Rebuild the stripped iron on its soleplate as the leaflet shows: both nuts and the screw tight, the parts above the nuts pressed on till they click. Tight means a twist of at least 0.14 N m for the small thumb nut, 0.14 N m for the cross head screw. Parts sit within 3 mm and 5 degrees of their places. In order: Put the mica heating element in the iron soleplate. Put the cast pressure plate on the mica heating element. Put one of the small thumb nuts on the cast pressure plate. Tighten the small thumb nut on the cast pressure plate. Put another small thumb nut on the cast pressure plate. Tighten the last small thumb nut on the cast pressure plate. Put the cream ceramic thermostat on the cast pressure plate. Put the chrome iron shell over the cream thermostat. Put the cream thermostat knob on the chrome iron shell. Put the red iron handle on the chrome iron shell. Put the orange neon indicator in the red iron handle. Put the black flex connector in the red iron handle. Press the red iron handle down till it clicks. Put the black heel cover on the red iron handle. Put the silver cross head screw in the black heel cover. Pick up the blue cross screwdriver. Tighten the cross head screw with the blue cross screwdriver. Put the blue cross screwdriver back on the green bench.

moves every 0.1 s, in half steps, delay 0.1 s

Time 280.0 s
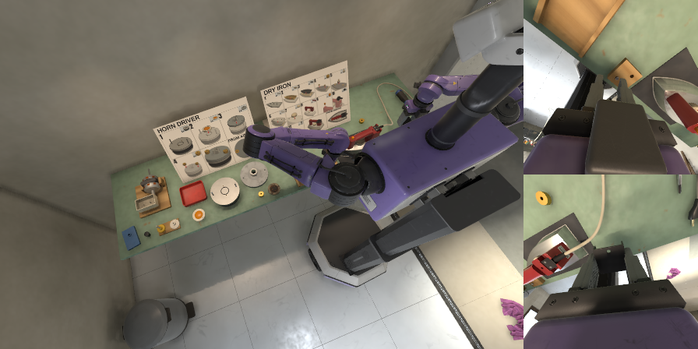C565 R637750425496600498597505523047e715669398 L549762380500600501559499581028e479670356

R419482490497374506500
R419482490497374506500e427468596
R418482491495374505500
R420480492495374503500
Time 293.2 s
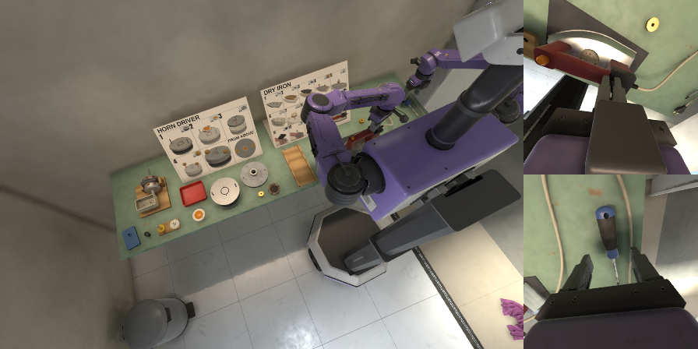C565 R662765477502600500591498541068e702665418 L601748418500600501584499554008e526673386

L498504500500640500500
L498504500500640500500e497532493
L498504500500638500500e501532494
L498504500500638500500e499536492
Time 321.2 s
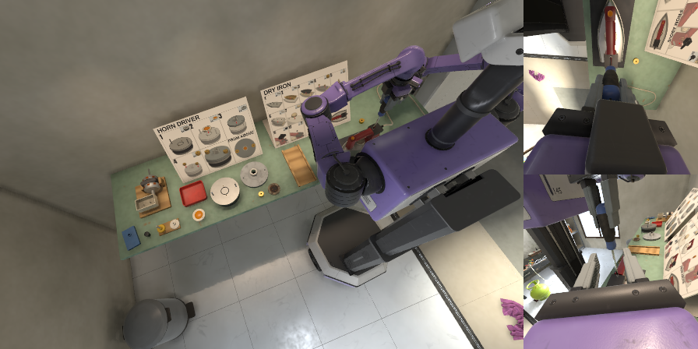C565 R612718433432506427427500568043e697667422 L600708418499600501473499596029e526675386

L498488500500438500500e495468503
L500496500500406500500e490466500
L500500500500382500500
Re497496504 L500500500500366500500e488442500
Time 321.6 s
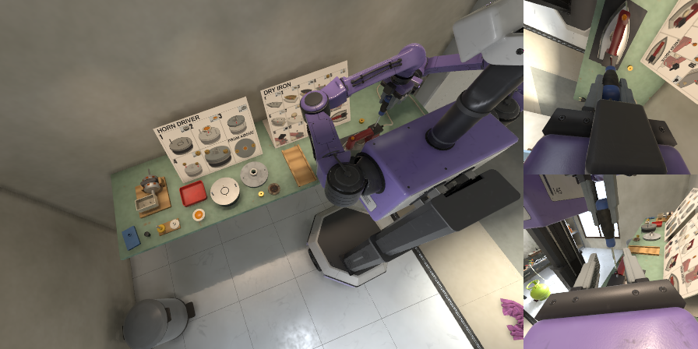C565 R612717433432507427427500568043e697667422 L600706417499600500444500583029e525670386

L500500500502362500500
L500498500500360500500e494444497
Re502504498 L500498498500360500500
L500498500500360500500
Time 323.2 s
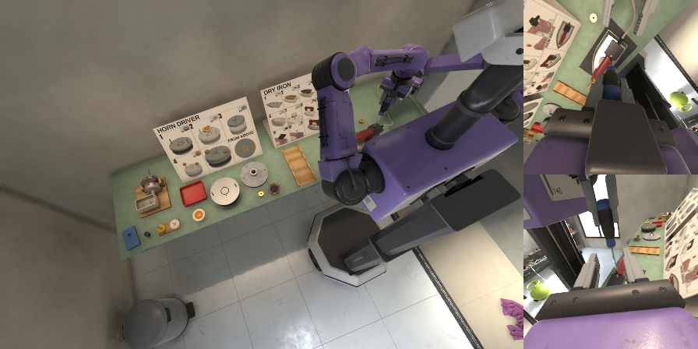C565 R612717433432506427427500568043e697666423 L601707418501600501578500437029e532627377

L498498500500364500500e541456468
L498498500502388500500e527474480
L500500500502416500500
L500504500500452500500e504498499
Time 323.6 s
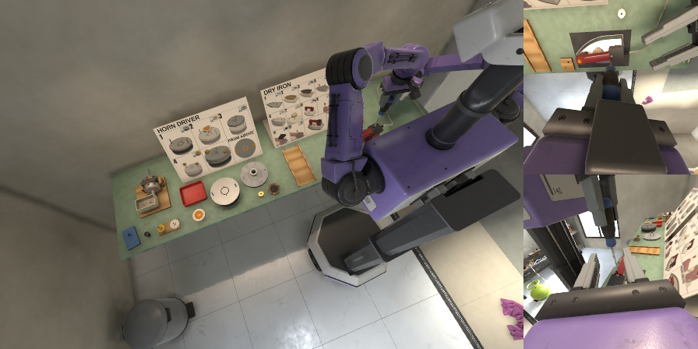C565 R612717433432506427427500568043e697666423 L601706418500600501598500521029e539619372

L498510500
L498514500
L498514500500504500500
L498510500500522500500
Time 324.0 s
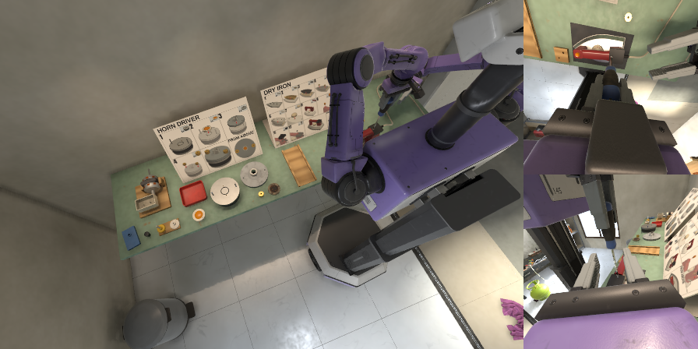C565 R612717433432506427427500568043e697666423 L601708418500600501594500535029e540619372

L498506498500546502500
L500506498500586502500e470532522
L500506500500618502500
L498506500498638502500e454558535
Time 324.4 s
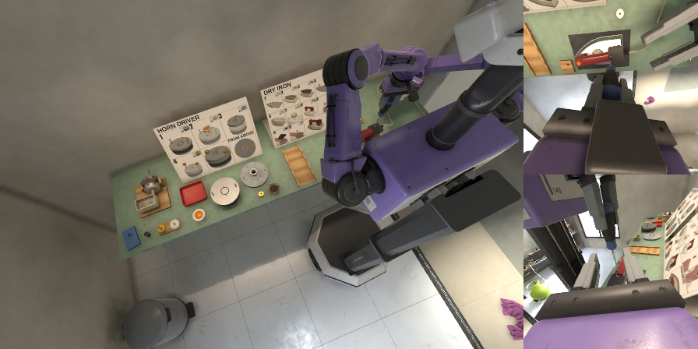C565 R612717433432507427427500568043e697666423 L601708418500600502600500502029e538621373

L498506502498644500500
L498506500498646500500e459566532
L498506500498646500500
L500506500498646502500
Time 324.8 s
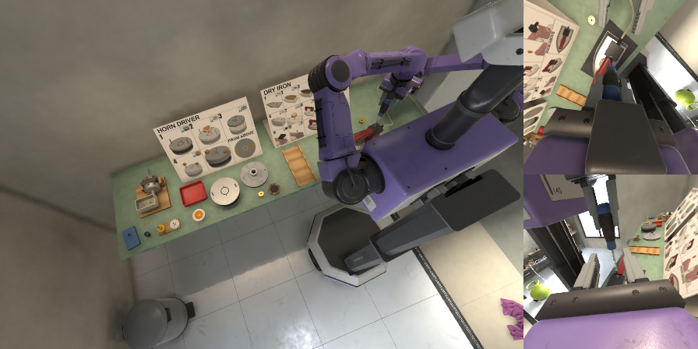C565 R612717433432507427427500568043e697666423 L602708418501600501566500425029e530630379

L498506500498646502500
L500506498500646502500e481562519
L498506498500646500500
L498506500498646500500e483572518
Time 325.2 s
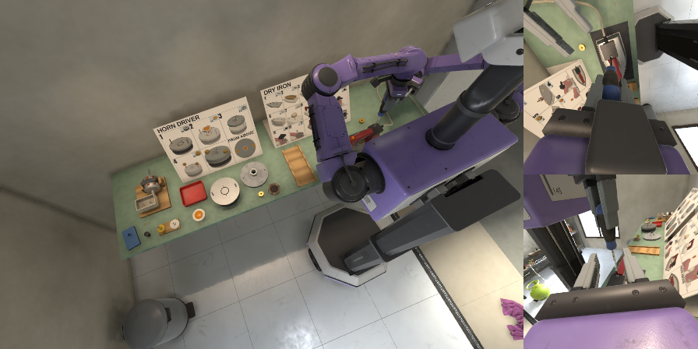C565 R612717433432507427427500568043e697666423 L602708417501600500483500401029e525640382

L498506500498646500500
L498506500498646500500e492570513
L498506498498646500500e495566509
L498506500498646500500e497570508
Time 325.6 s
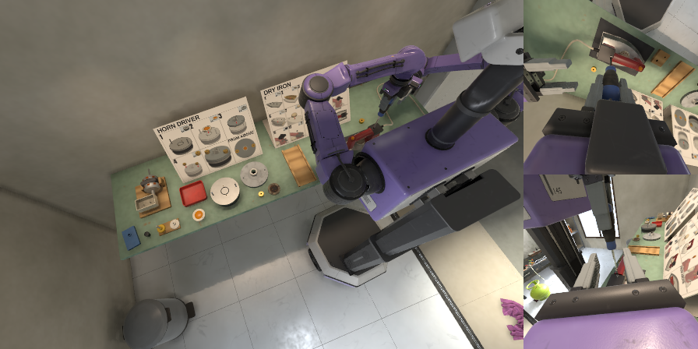C565 R612717433432507427427500568043e697666423 L601708417500600500419500441029e523651385

L498506500498646500500e503566507
Re500498500 L498506500498646502500e507568505
L500506498500646500500
L498506498500646500500e508568499
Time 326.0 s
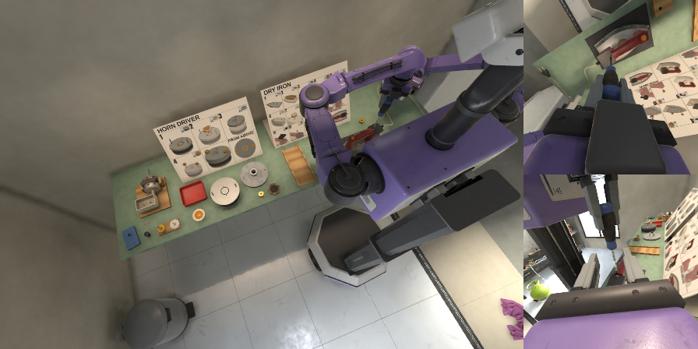C565 R612718433432507427427500568043e697666423 L600708417499600500407499536029e523662386

Re500504498 L498506500498640500500
L498506500498618500500
L500506502498588502500
L500506500498550502500
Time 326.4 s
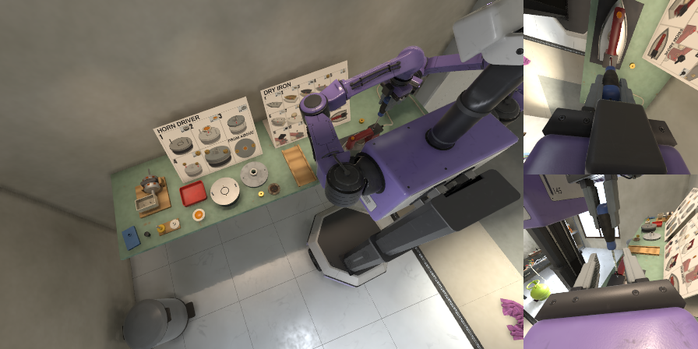C565 R612717433432507427427500568043e697667422 L600709418499600501461499592029e525672386

hold
L498506500498506500500
hold
hold
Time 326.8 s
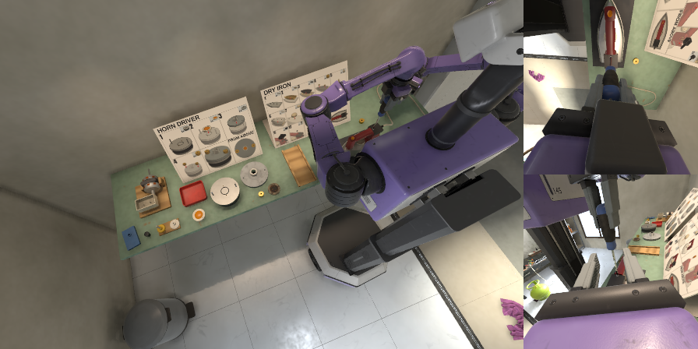C565 R612717433432507427427500568043e697667422 L600709418498600501475499597029e526674386

L500496498498496500500
L500486498498486500500
L500484498500464500500e496480501
L498488498500438500500e492474501
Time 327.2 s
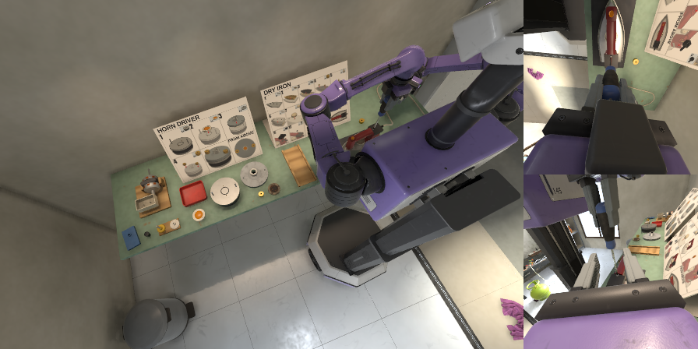C565 R612718434432506427427500568043e697667422 L600707418499600500470499595029e526673386

L498496498500406500500e490464500
Re500504500 L500500500500382500500
L500500500500366500500
L502500500500362500500e494440499
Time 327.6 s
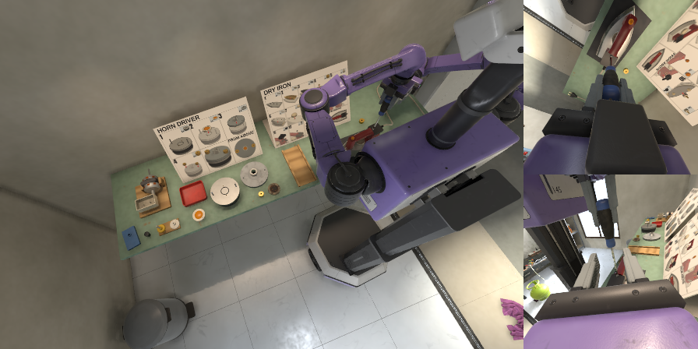C565 R612717433432506427427500568043e697666423 L600707417499600499422499563029e524667386

L500496500500360500500
L500498500500360500500e495440493
L500498500502360500500
L500498500500360500500e503442490
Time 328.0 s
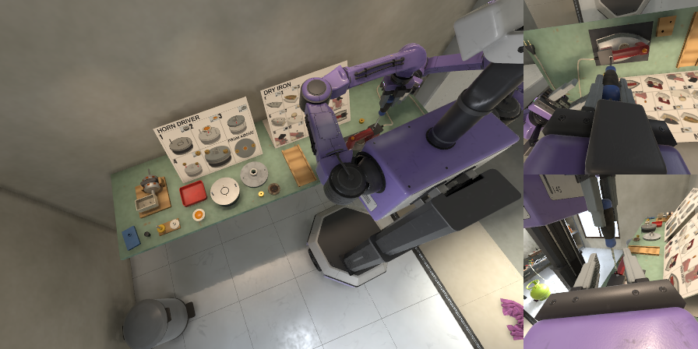C565 R612717433432506427427500568043e697666422 L600707417499600499400499492029e523656386

L502498500500360500500
L500500500500360500500e508442487
L500498500500360500500
L500498500500360500500e515442482
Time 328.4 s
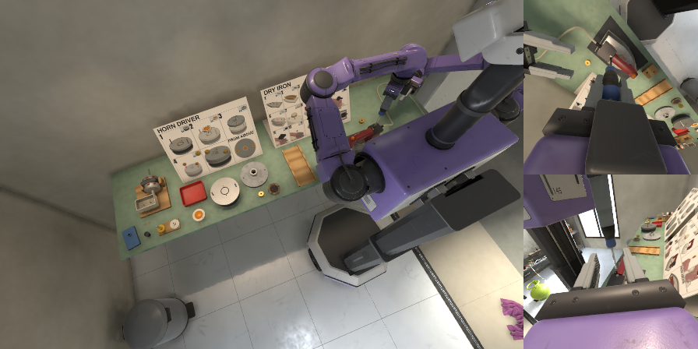C565 R612717433432506427427500568043e697667422 L601707417500600499451499413029e524645384

L500498502500360500500
L500500502500360500500e524442477
L500498500502360500500
L498498500502360500500e530442474
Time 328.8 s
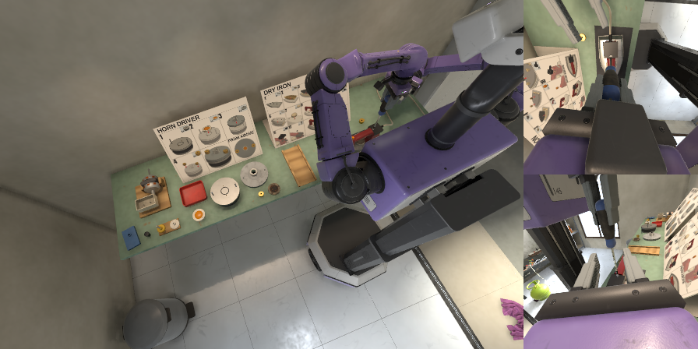C565 R612717433432506427427500568043e697667422 L602707418501600500534499406029e528634380

L498498500500360500500
L498498500500360498500e537450471
L498498500500360500500
L498498500500364500500e541456468
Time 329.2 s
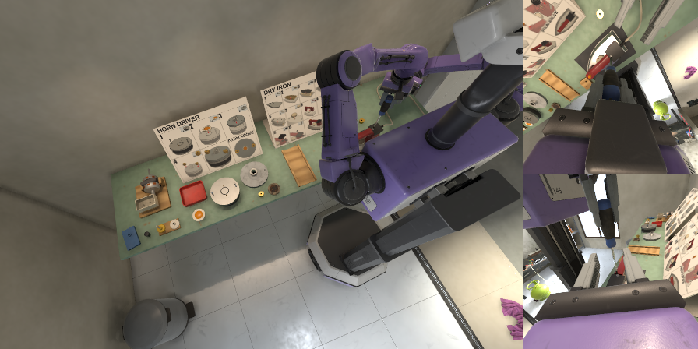C565 R612718433432506427427500568043e697667422 L601707418501600501594500465029e534624375

L498498500500388500500e527474480
L498500500500416500500e511490492
L498504500500452500500
L498510500e495508505
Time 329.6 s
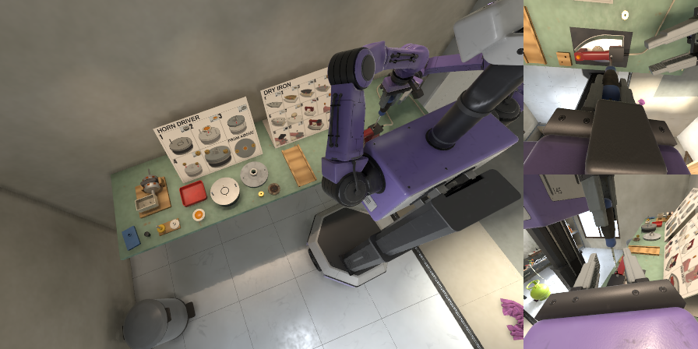C565 R612717433432506427427500568043e697667422 L601707418500600501595500530029e540618371

L500514500e490514511
L502514498500504500500e486518514
L500512500500522500500e485520516
L500512500500548500500e479524517
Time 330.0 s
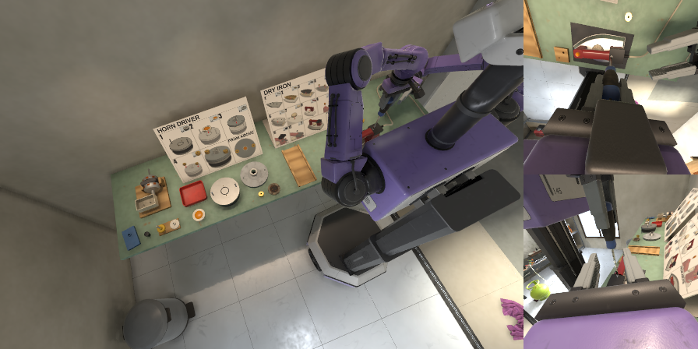C565 R612717433432507427427500568043e697667422 L601708418500600501594500535029e539620372

L500512502500586500500e468536523
L500512502500618500500e459548530
L500512502498638500500e456560534
L500512500498644498500e459564532
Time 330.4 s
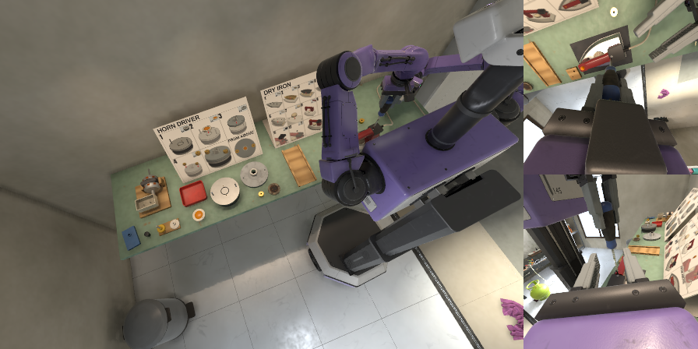C565 R612717433432507427427500568043e697667422 L601708418500600502600501492029e534624376

L500512500498646500500e463566529
L500512500498646500500e470560524
L500512500498646500500e474560522
L500512498498646500500e477562521
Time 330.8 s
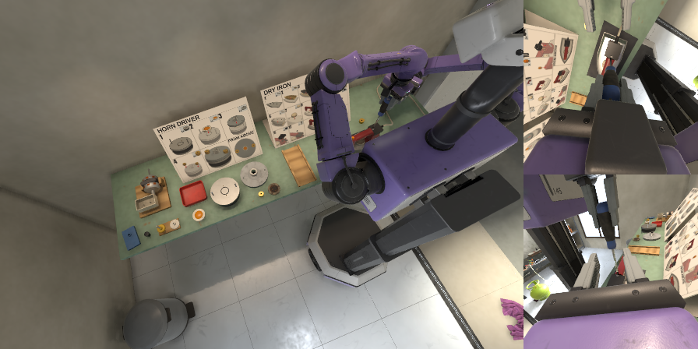C565 R612717433432507427427500568043e697667422 L602708418501600501548501412029e528634380

L500512498498646500500e481568521
L500512498498646500500e481568517
L498512500496646499500e487572516
L498512498496648501500e488572512
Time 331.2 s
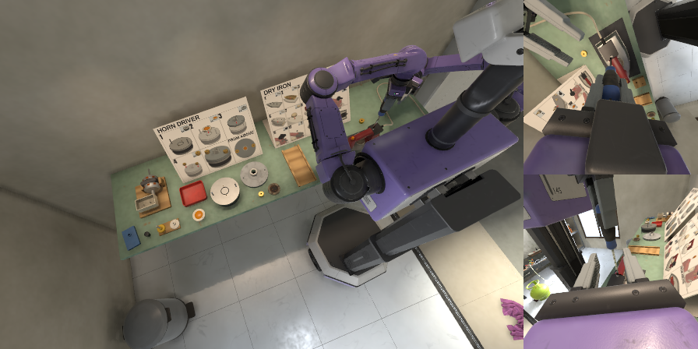C565 R612717433432507427427500568043e697667422 L602708417501600501463501407029e524644383

L498512498498648502500e492572511
L498512498498646502500e498572510
L496512499498646502500e497568506
Re497494504 L496512499498646502500e504572503
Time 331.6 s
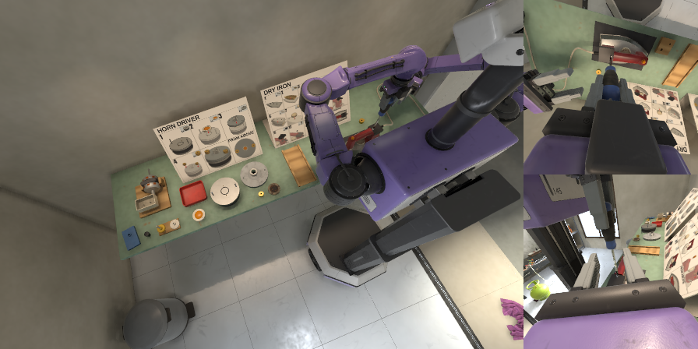C565 R612717433432507427427500568043e697667422 L601708417499600500404500471029e523656385

L498506502498646500500e508566503
L500506500498646500500
L498506500498646500500e509566497
L498506500498642500500
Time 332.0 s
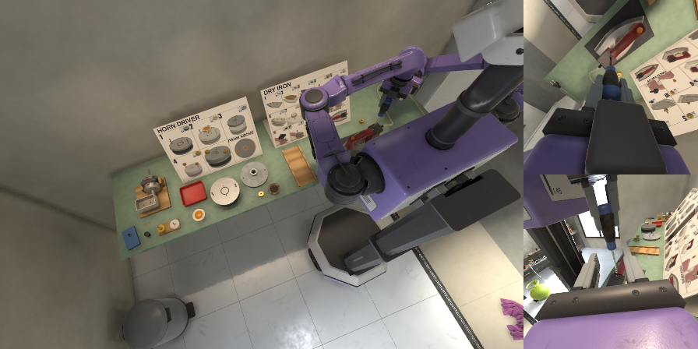C565 R612717433432506427427500568043e697666422 L600709417498600500411499546029e524666386

L498506500498618500500
L500506500498588500500e511542496
L500506500498550500500
hold
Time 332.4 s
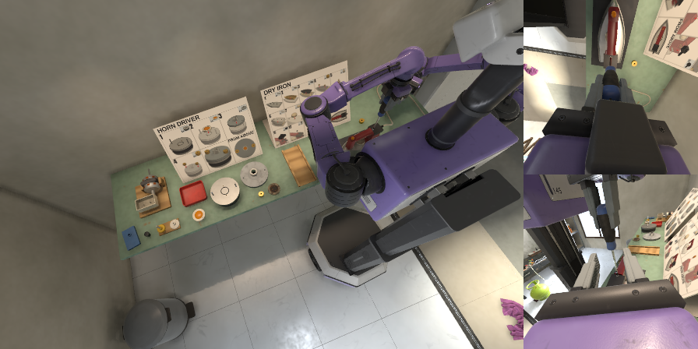C565 R612717433432507427427500568043e697666423 L600709418498600501470498595029e526675386

hold
hold
L500496500498496500508
L500488498498486500500
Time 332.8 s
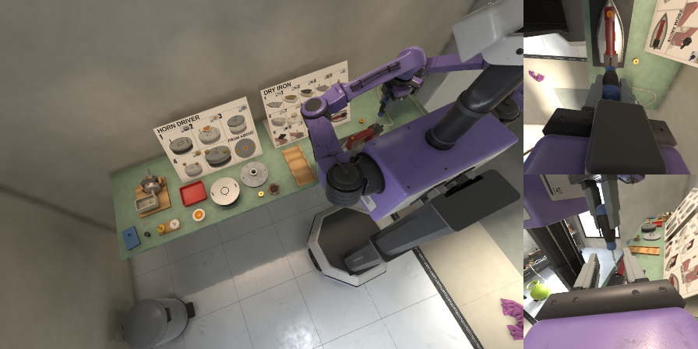C565 R612717433432507427427500568043e697666423 L600709418498600501475499597029e527676385

L500486498500464500500
L498490498502438500500
L498496498502406500500e488458502
L500498498500382500500
